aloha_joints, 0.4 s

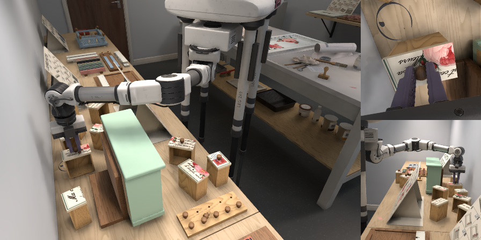R joints -11 101 96 79 78 86 58, 768 -281 123, 0 0 -100, -82 57 0, 16. Torso joints 669. Base. Camera 1205 406 718, -73 -40 -55, -48 88 0
[-0.200, 1.763, 1.678, 1.384, 1.364, 1.499, 1.015, 0.15, 0.669, 0.000, 0.000, 0.000]

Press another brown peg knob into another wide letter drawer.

[-0.202, 1.759, 1.681, 1.388, 1.367, 1.495, 1.012, 0.33, 0.669, 0.000, 0.000, 0.000]
